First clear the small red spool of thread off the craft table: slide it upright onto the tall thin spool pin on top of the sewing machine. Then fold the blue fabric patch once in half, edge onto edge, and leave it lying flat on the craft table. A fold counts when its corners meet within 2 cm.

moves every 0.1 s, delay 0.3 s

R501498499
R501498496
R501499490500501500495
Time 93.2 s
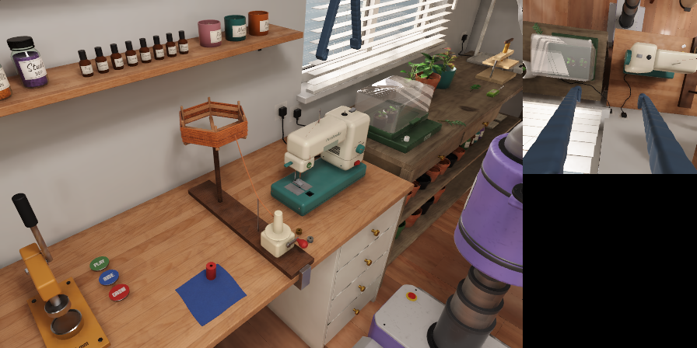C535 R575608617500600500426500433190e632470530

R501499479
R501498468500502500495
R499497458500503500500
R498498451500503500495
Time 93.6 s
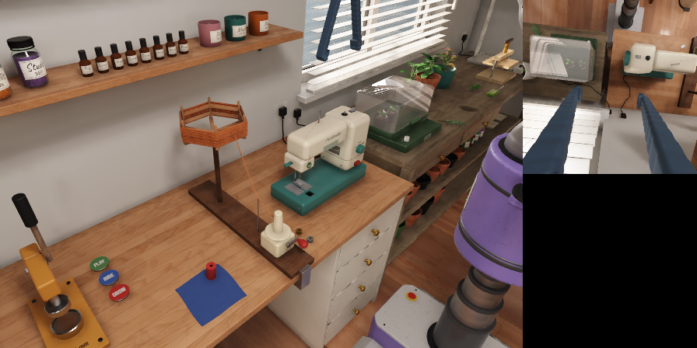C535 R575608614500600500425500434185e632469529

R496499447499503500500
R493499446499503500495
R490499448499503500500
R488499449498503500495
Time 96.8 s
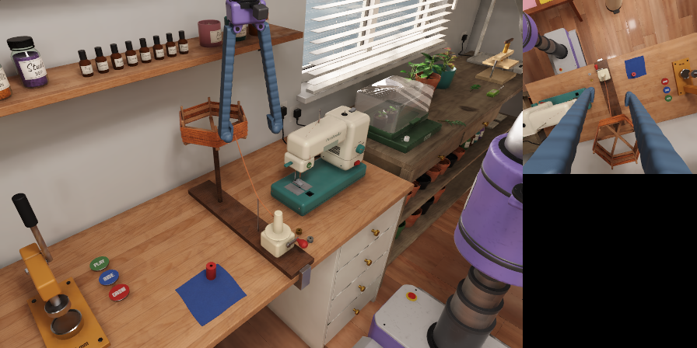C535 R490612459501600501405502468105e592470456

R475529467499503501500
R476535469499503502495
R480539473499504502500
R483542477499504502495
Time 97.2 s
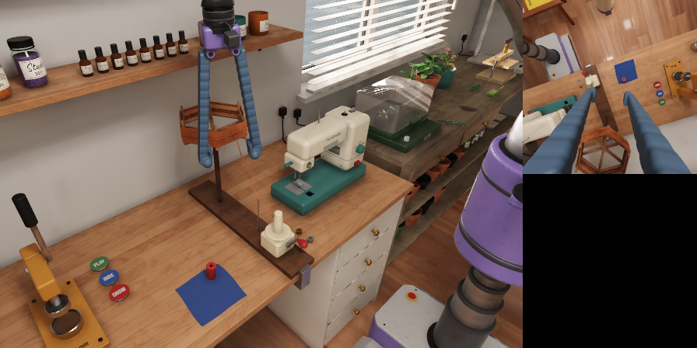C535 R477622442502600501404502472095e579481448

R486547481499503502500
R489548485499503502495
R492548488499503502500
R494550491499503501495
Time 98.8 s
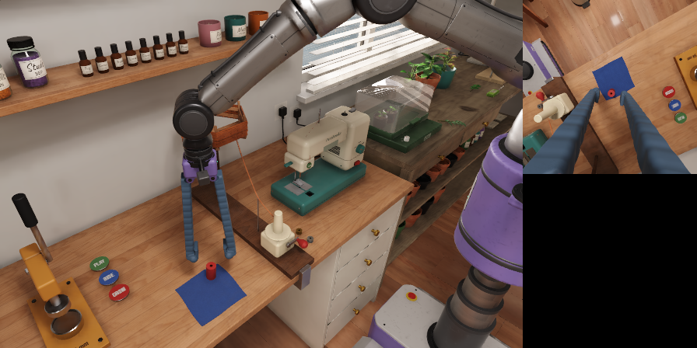C535 R463687424500600500401500488071e553522436

hold
hold
hold
R501497499
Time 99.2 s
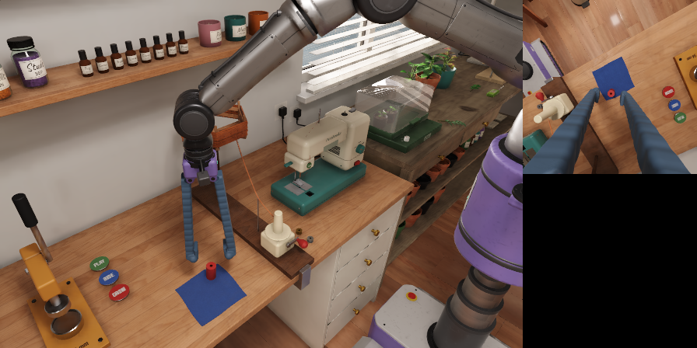C535 R463687424500600500401500488071e553522436

hold
hold
hold
R500503500500500500496
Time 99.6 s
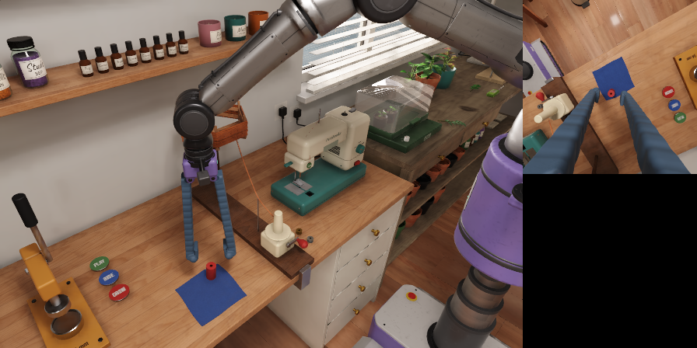C535 R463687424500600500401500488071e553522436

R499508500500500500488
R497516499
R496522499500500500495
R498521499
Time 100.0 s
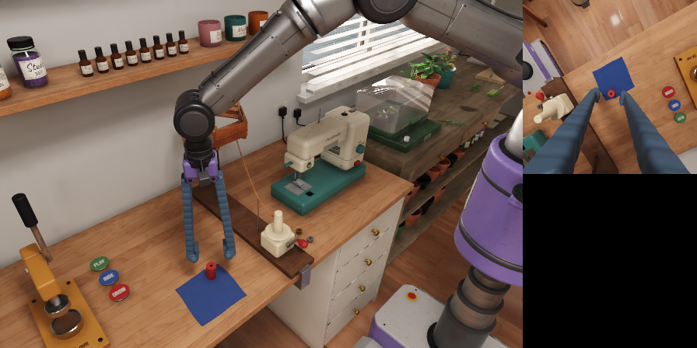C535 R463688424500600500401500488061e553522436

R499518499500500500495
R499514499
R500514499500500501497
R500512500
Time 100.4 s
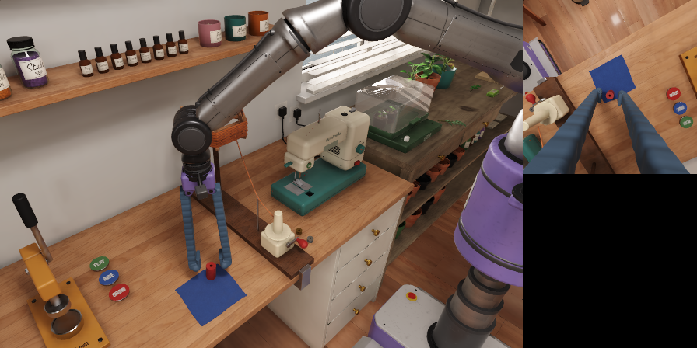C535 R461697424501600500401501488050e550529435

R500508500
hold
R501500500
hold
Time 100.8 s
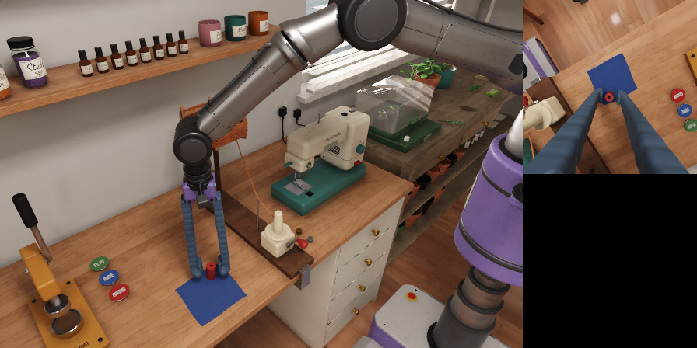C535 R461703424500600500401500488046e548534435

R501499499500500500490
R500499499
hold
hold
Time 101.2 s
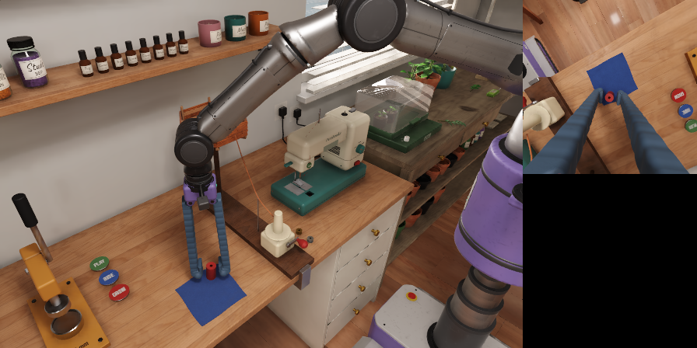C535 R461704424500600500401500488046e548534435

R501499500500500500486
hold
hold
hold
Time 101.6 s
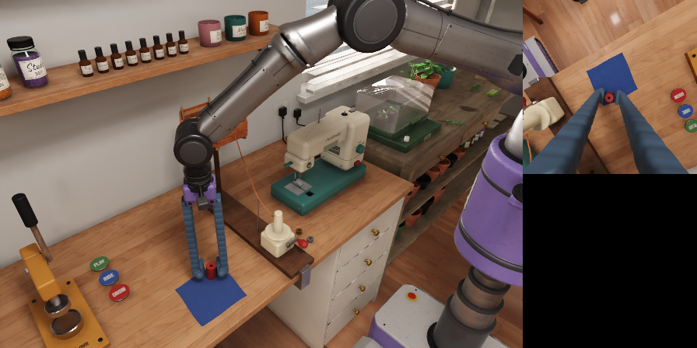C535 R461704424500600500401500488031e548535435

hold
R500498500500500500496
hold
hold
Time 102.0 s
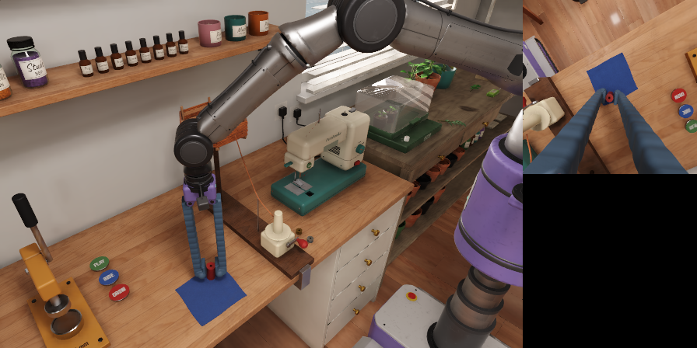C535 R461704424500600500401500488025e548535435

hold
R501493500
R502486500
R502474501
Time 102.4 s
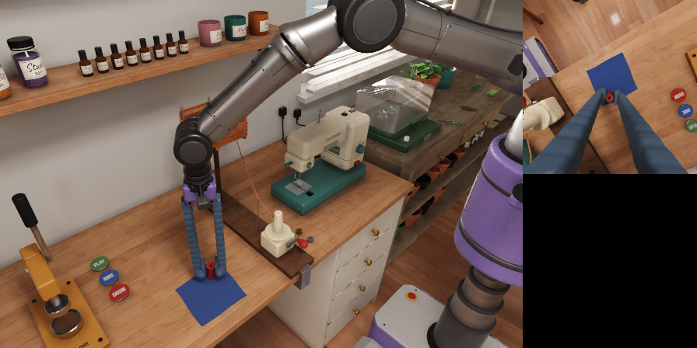C535 R461704424500600500401500488024e548535435

R502464502
R503455504
R504449504
R504446504
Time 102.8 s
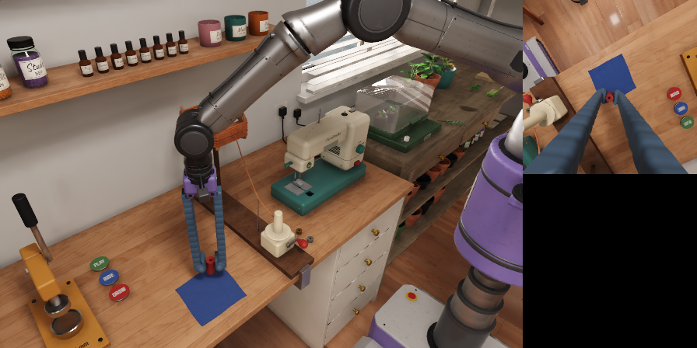C535 R461696424499600500401499488024e550530435

R504446505
R505447506
R506447508
R508448510
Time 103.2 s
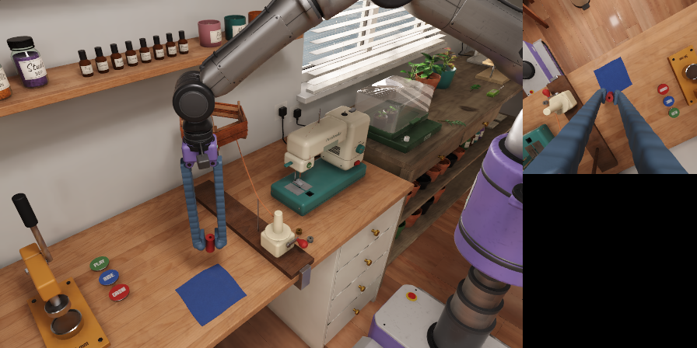C535 R463675426499600500401499488024e556516437

R510448512
R512450515
R513452518
R516454522
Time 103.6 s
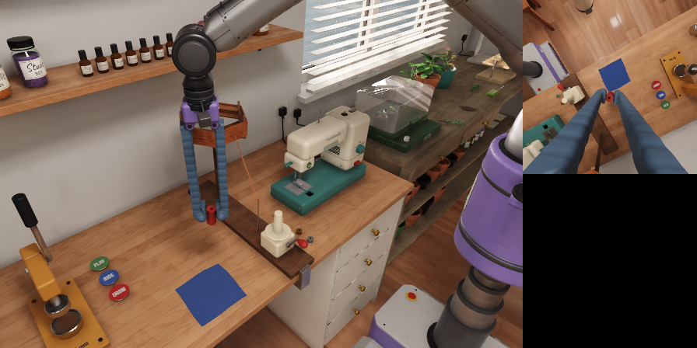C535 R466653430499600500401499488024e563502440

R519456525
R521460528
R523464531
R525469535
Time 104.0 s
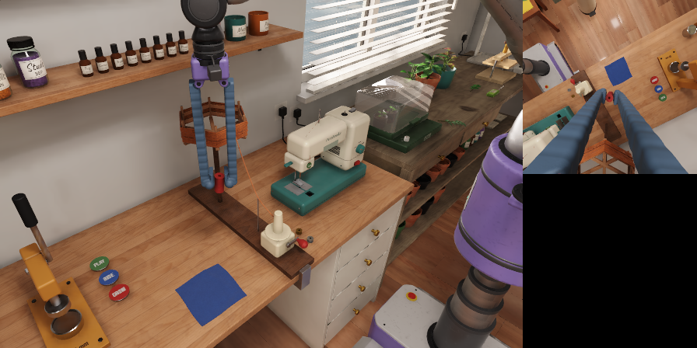C535 R472632439499600500401499488024e572489445

R527473537
R528478538
R529482540
R530486541
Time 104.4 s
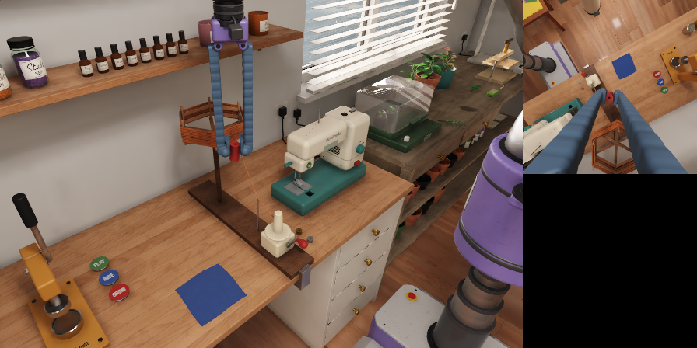C535 R482618453499600499401499488024e584477452

R530490541
R531493541
R531496542
R531498542
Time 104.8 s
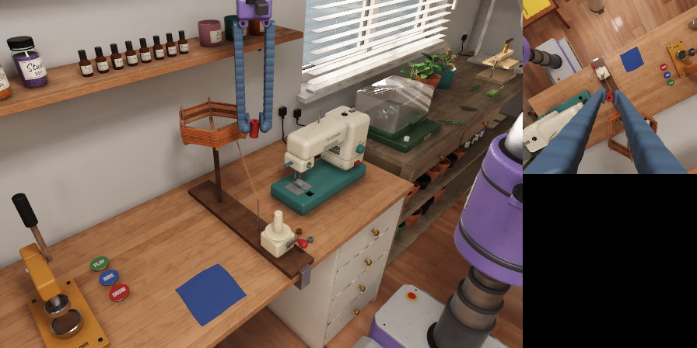C535 R495611471499600499401499488024e595467461

R530498542
R530499542
R531499542
R532498542
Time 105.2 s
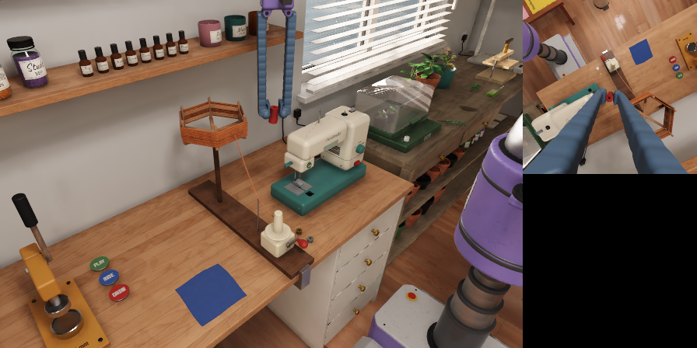C535 R509610489499600499401499488024e605461469

R531498542
R531499542
R530500542
R530501541
